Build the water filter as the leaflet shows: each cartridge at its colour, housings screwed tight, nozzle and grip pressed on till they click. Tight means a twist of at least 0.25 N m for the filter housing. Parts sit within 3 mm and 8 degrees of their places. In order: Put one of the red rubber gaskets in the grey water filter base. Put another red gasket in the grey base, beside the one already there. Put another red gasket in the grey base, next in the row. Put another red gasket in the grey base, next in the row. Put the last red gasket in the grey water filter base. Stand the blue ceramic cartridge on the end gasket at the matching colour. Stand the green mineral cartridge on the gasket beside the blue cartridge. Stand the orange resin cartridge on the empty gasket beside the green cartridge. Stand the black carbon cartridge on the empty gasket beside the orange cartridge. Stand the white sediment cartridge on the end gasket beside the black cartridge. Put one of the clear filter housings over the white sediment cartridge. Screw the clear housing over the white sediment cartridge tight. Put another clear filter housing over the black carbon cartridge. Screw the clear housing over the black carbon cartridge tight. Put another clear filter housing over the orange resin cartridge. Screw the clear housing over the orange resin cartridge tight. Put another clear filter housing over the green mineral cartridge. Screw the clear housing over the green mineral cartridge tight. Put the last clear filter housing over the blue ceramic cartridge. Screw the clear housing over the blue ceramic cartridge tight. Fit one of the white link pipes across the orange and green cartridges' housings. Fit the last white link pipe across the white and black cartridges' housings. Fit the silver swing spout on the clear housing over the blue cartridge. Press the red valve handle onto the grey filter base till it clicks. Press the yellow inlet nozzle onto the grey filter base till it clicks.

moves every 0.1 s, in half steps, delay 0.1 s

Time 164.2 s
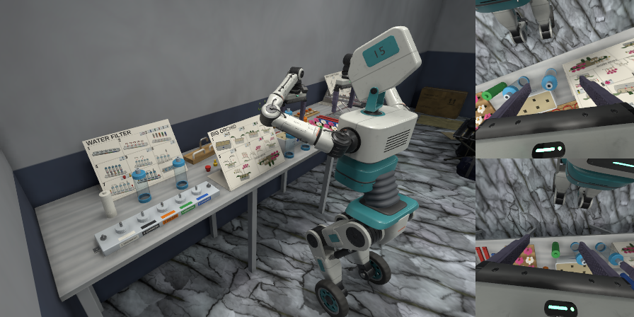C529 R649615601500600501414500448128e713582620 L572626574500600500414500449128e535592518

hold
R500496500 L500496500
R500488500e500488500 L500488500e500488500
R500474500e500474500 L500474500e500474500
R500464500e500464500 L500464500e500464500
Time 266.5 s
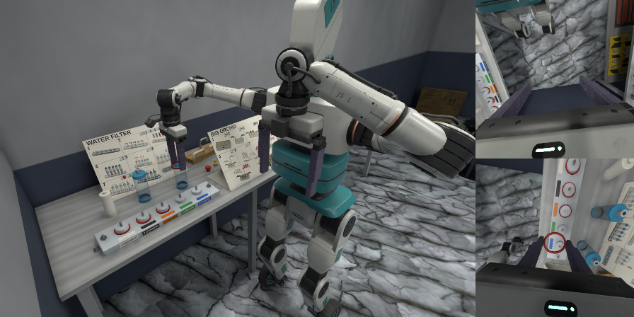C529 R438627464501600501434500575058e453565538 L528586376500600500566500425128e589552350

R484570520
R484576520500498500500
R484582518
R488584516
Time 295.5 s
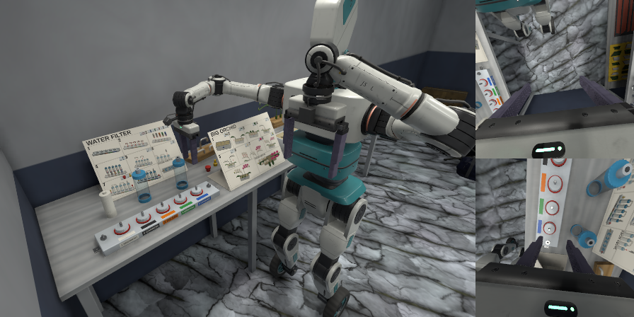C529 R443630493501600501433500574062e474567561 L546586394500600500566500425128e608551367

R451484573
R448488571
R450490571
R452492568500500500503
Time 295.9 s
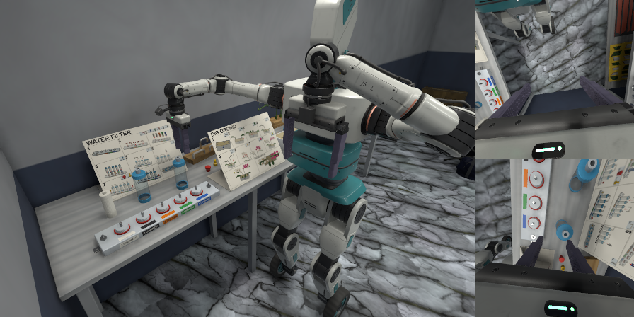C529 R432627508501600500433500574062e478569568 L546586394500600500566500425128e608551367

R457494562
R464494553
R471494542
R478496531502500502503
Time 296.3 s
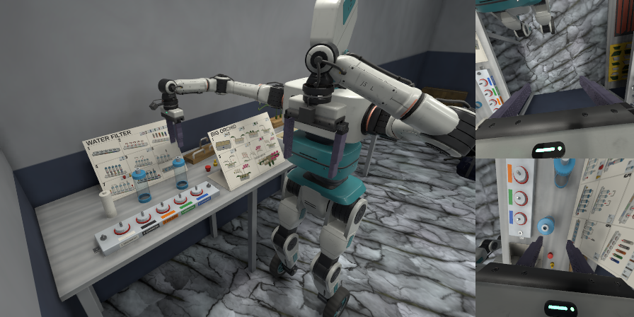C529 R424625520501600500433501574065e479569571 L546586394500600500566500425128e608551367

R486498518502500502497
hold
R500500500500500500497
hold
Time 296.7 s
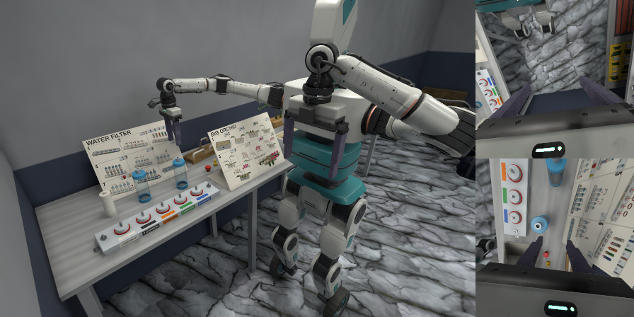C529 R422625523501600501433500574061e479569571 L546586394500600500566500425128e608551367

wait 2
B497500500
B491500500
B482500500
B473500500
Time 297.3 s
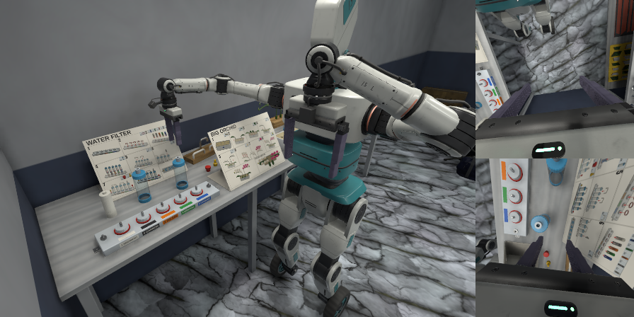C529 R424625524501600501433500574061e482569573 L548586396500600500566500425128e611551370

B464500500
B456500500
B449500500
B444500500
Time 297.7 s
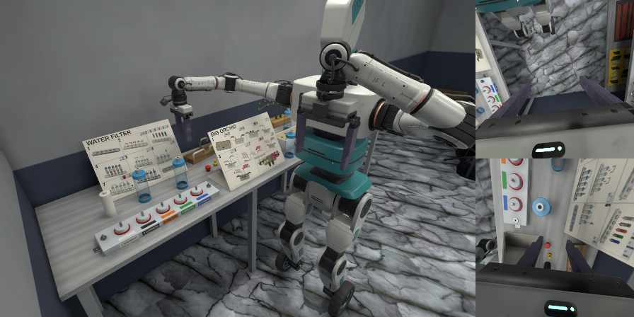C529 R437625536501600501433500574061e496569586 L561586407500600500566500425128e625551383

B439500500
B436500500
B434500500
B433500500
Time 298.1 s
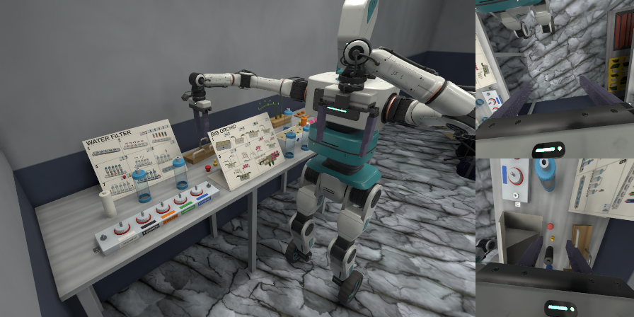C529 R458625554501600501433500574061e518569605 L582586425500600500566500425128e647551401

B434500500
B436500500
B439500500
B443500500
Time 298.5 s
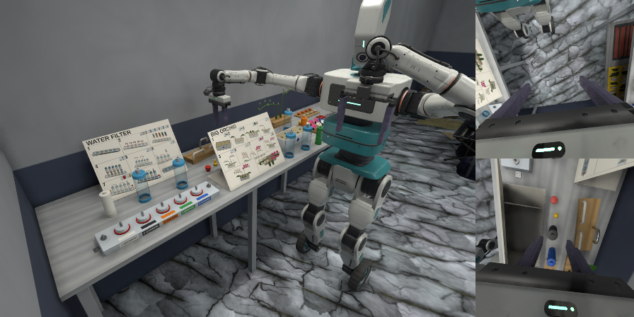C529 R480625573501600501433500574061e540569624 L604586445500600500566500425128e668551420

B449500500
B456500500
B464500500
B472500500
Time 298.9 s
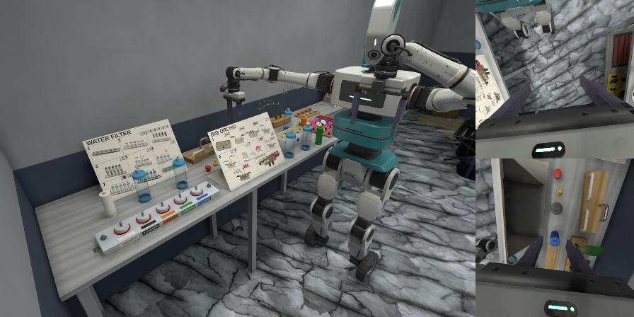C529 R497625588501600500433500574061e555569637 L620586459500600500566500425128e684551434

B481500500
B490500500
hold
hold
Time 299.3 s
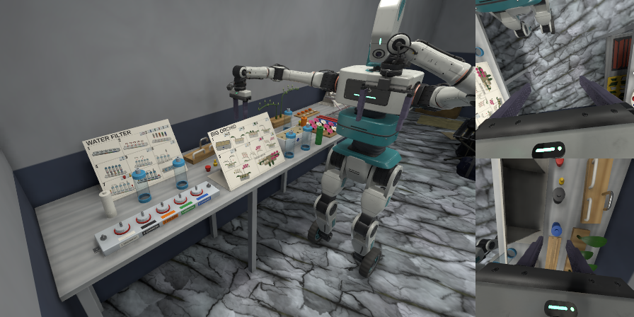C529 R502625593501600500433500574061e559569641 L626586464500600500566500425128e688551437

hold
hold
hold
R496518500
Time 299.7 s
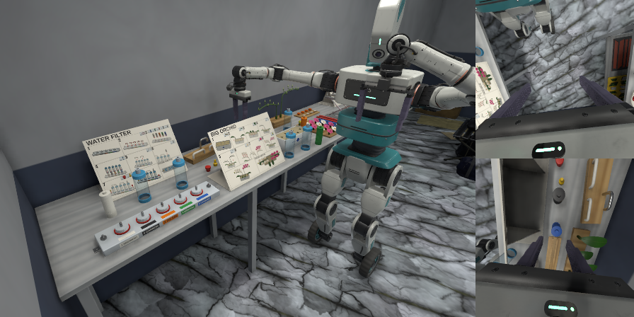C529 R502625592501600501433500574061e559569641 L625586464500600500566500425128e687551437

R494540499
R492554499
R490562501
R492570501
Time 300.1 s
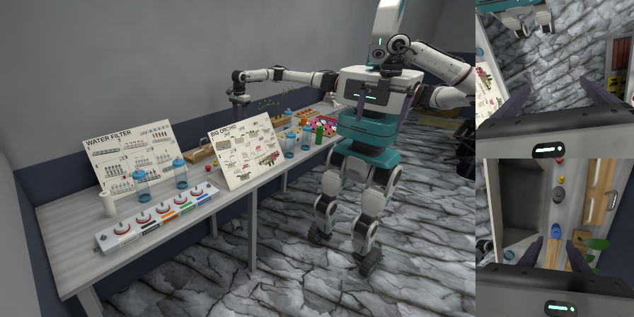C529 R500634592501600501433500574061e558572640 L625586464500600500566500425128e687551437

R494572501
R496572500
R498570500
R498562498
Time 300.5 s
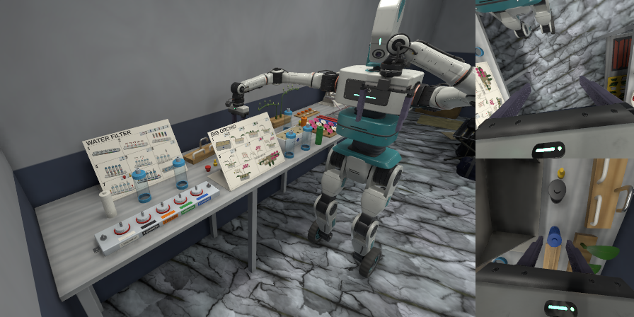C529 R499651593501600501433500574061e557575639 L625586464500600500566500425128e688551437

R500552500
R500540500
R500528500
R500516500
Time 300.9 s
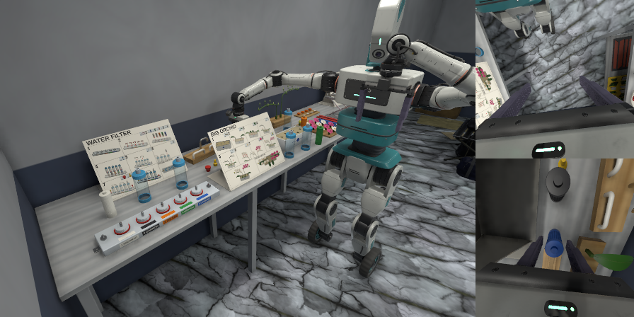C529 R499661592501600501433500574061e557577638 L625586464500600500566500425128e688551437

hold
hold
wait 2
R500498500500502500500
R500498498
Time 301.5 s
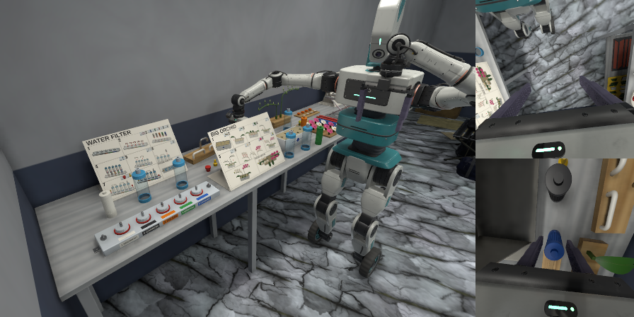C529 R499663593501600501433500574061e557577638 L625586464500600500566500425128e688551437

hold
hold
R498500500
hold
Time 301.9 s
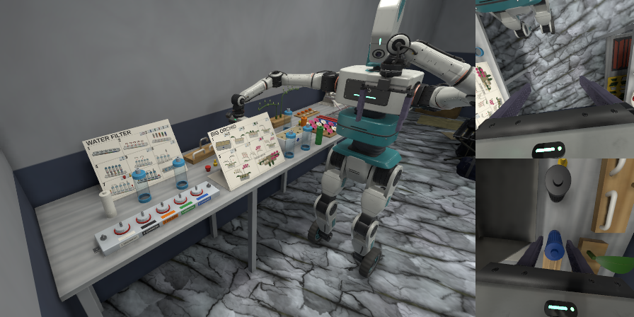C529 R499662592501600501433500575061e557577637 L625586464500600500566500425128e687551437

R500500500500500500495
hold
hold
hold
hold
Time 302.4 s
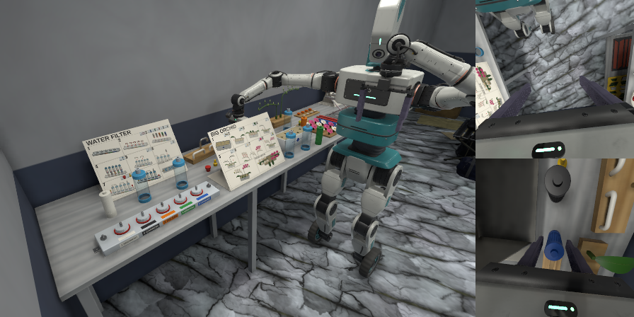C529 R499662592501600501433500575056e557577637 L625586464500600500566500425128e687551437

R500500500500500500495
hold
R500500500500500500495
hold
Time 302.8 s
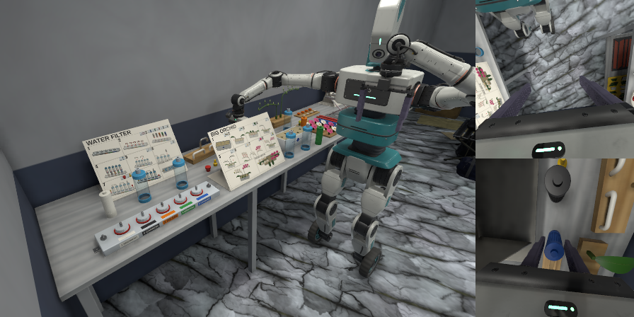C529 R499662592501600501433500575046e557577637 L625586464500600500566500425128e687551437

R500500500500500500495
hold
R500500500500500500495
hold
R500500500500500500495
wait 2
R500482500
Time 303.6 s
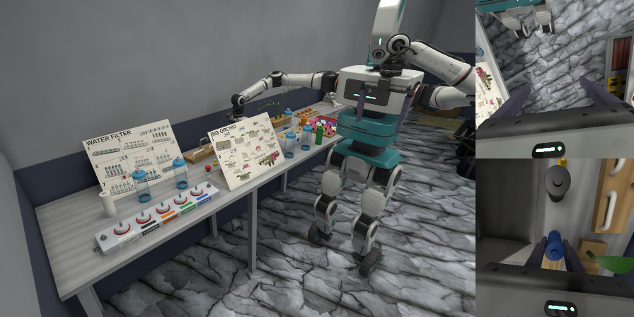C529 R499662592501600501433500575041e557577637 L625586464500600500566500425128e687551437

R500464500
R500448500
R502440500
R500430498
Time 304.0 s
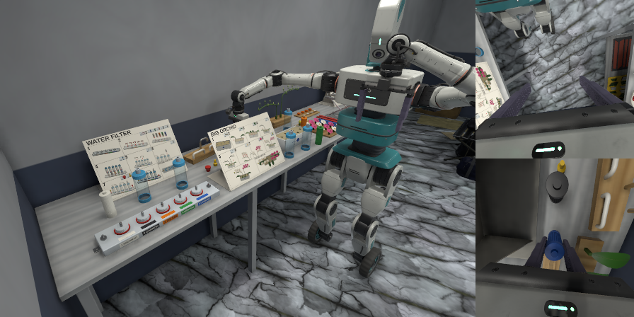C529 R499654592501600501433500575041e558575639 L625586464500600500566500425128e687551437

R500422498e502478502 Le500500500
R502418498
R501418496
R503420492
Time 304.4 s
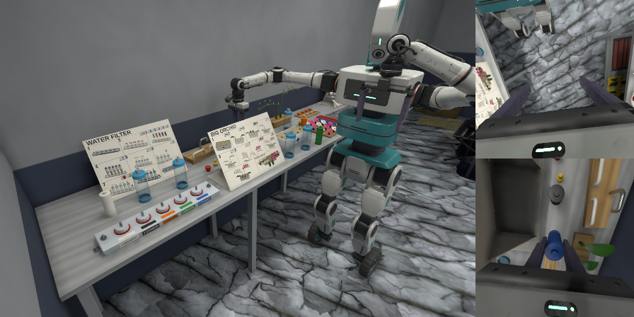C529 R499636592501600500433500575041e558571639 L625586464500600500566500425128e687551437

R503422490
R505430491
R503438492
R503448494
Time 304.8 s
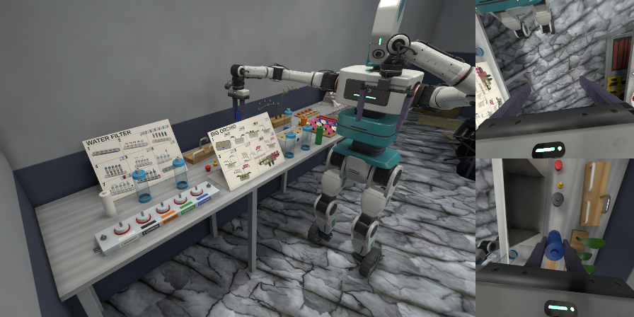C529 R500620590501600501433500575041e557567637 L625586464500600500566500425128e687551437

R501460496
R501478496
hold
R500500500500500500504
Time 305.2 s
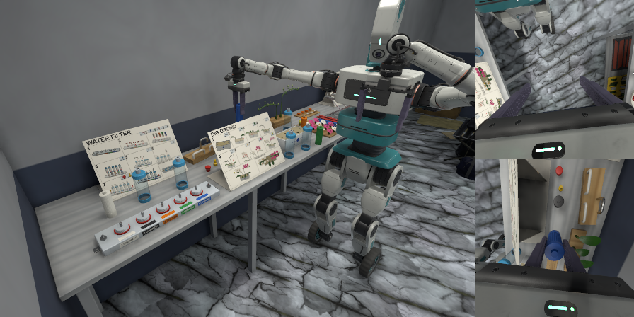C529 R500613589501600501433500575041e556566635 L625586464500600500566500425128e687551437

hold
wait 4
B503500500
B509500500
B518500500
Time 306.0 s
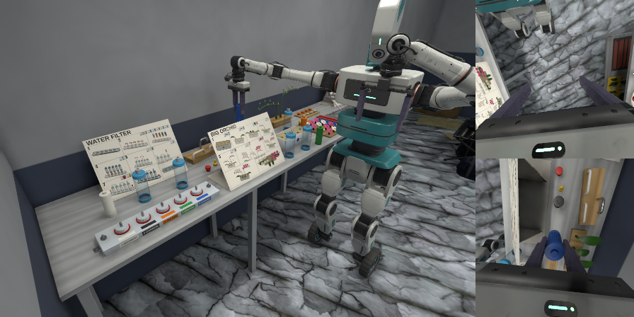C529 R499613588501600500433500575041e555566634 L625586463500600500566500425128e686551436

B527500500
B535500500
B543500500
B550500501
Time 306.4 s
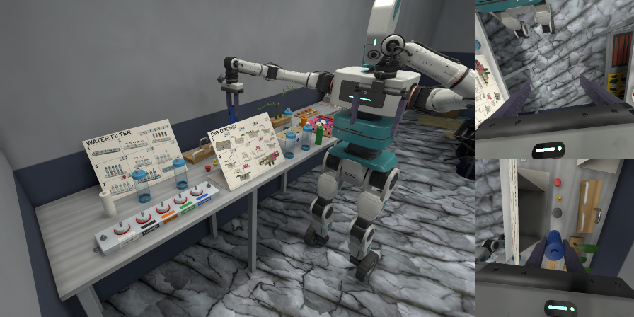C529 R488613578501600500433500575041e544566624 L613586453500600500566500425128e675551426

B556500501
B560500500
B563500500
B566500501
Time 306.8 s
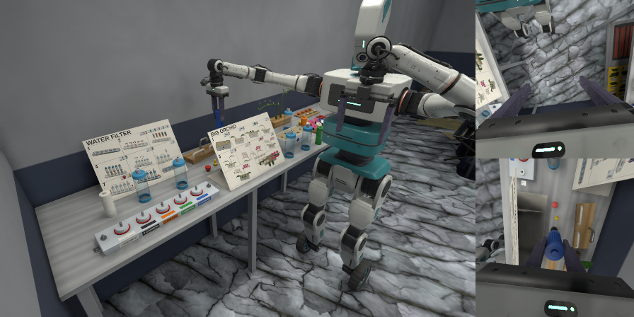C529 R468613560501600501433500575041e524566607 L593586435500600500566500425128e655551409

B567500501
B567500500
B566500500
B563500500
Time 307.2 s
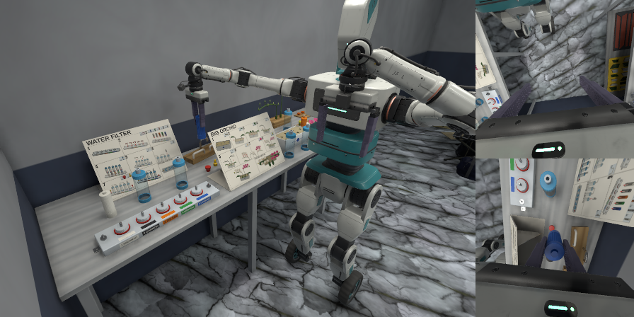C529 R445613540501600501433500574041e501566587 L571586415500600500566500425128e633551389

B559500500
B553500501
B547500501
B540500500
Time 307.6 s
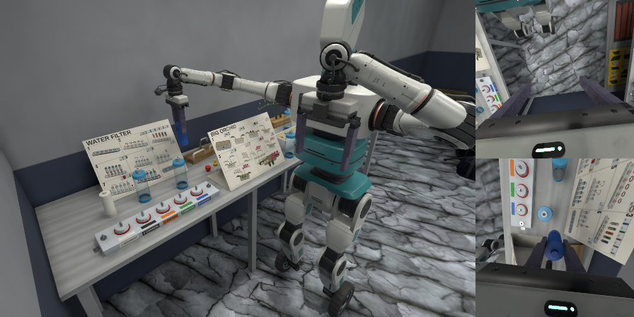C529 R427613523501600501433500574041e483566570 L553586399500600500566500425128e615551373

B533500500
B524500500
B515500500
B507500500
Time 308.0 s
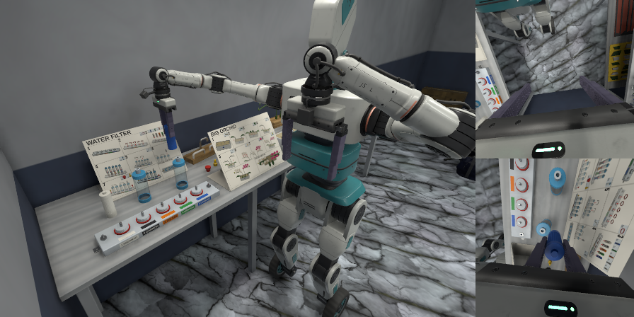C529 R418613516501600501433500574041e474566563 L544586391500600500566500425128e606551365

hold
hold
hold
hold
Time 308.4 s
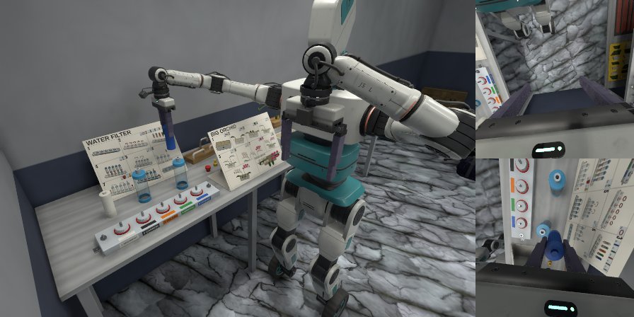C529 R418613516501600501433500574041e474566563 L544586391500600500566500425128e606551365

hold
R514500486
R529502472
R538504461
R545504454
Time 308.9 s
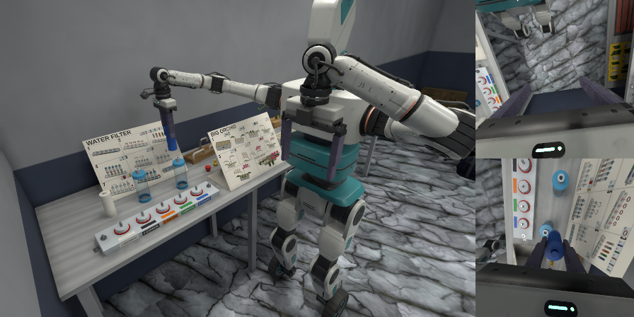C529 R422613512500600501433500574041e474566563 L544586391500600500566500425128e606551365

R552504447
R559504440
R561504438
R559506438
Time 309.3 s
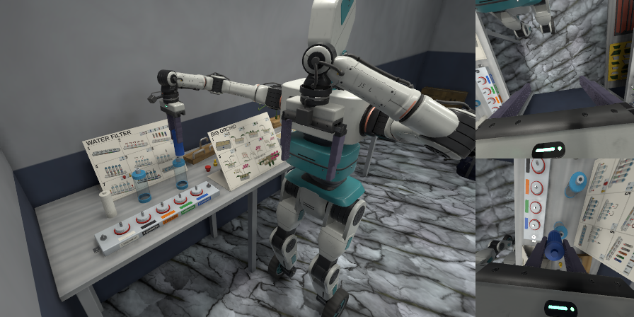C529 R434614500500600501433499574041e473566561 L544586391500600500566500425128e606551365

R557518441
R554532445e492498481
R543552458e495504489
R527570474e498514496
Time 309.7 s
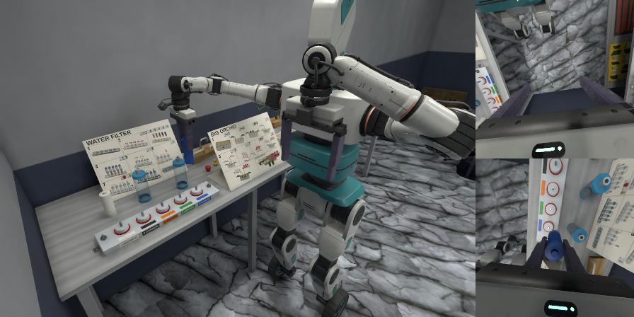C529 R446620487500600501433499574041e471567557 L544586391500600500566500425128e606551365

R512576486
R503572496
R500562500
R500552500
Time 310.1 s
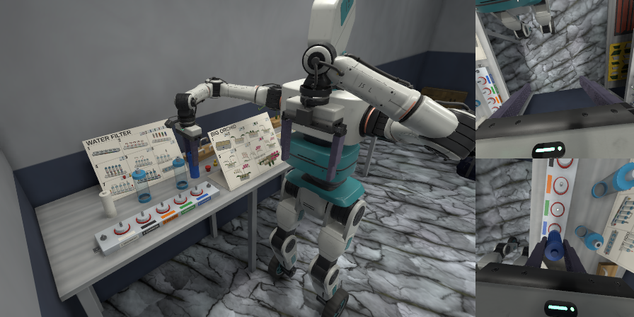C529 R449636484501600501433500574041e471571556 L544586391500600500566500425128e606552365

R500538500
R500526500
R500514500
hold
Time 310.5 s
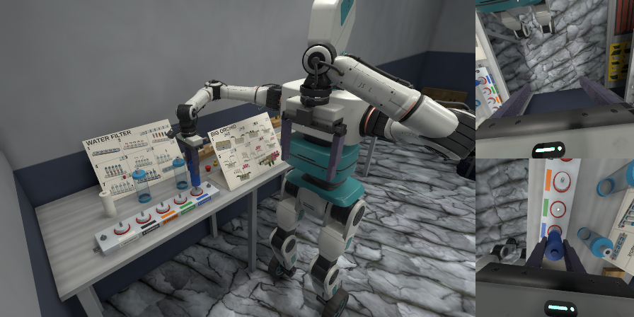C529 R449644484501600501433500574041e470573556 L544586391500600500566500425128e606552365

hold
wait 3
R500498502
hold
hold
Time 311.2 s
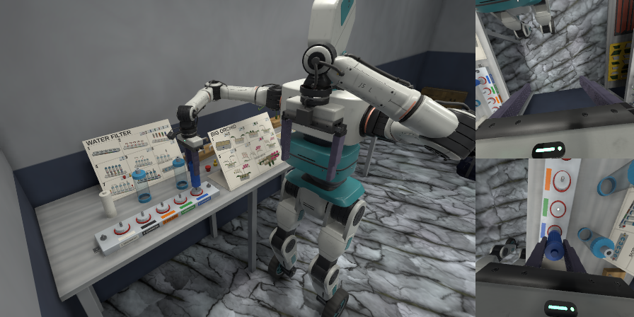C529 R449644484501600501433500574041e471573557 L544586391500600500566500425128e606552365

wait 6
R500504500
R500510500
R500512500
R500512498
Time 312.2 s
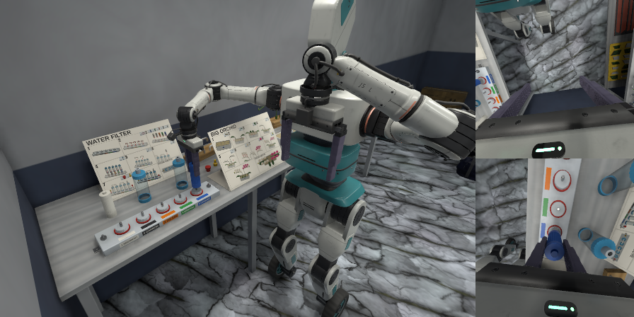C529 R449646484501600501433500574041e470573557 L544586391500600500566500425128e606552365

R498512498
R498518500
R500522502
R502528504
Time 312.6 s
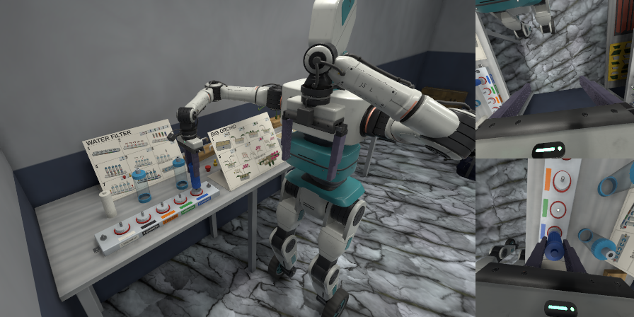C529 R449646484500600500433500574041e470574556 L544586391500600500566500425128e606552365

R502534504
R500538504
R501542506
R501544508502500498504
